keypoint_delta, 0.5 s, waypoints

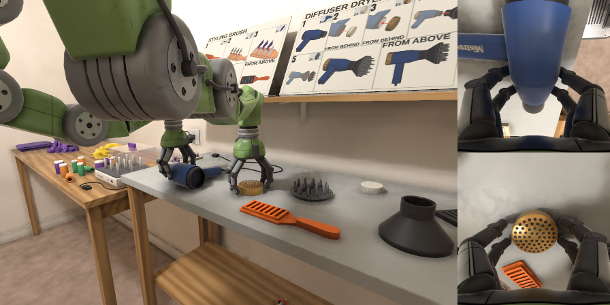R 53 274 727, 0 100 0, 93 0 36, 84, tips 19 -50 146, 18 50 146, -18 51 147, -18 -50 146. L -187 252 832, 0 100 0, -67 0 -74, 69, tips 18 43 146, 18 -42 146, -18 -34 147, -18 35 146. Base. Camera 293, -1 22 97, 100 4 0

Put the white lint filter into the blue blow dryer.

R501479498495501505506499502t500500500m500499500r500500500 L496477501521501507499498487t500472494i500542487m500541483r500458483 B500500500
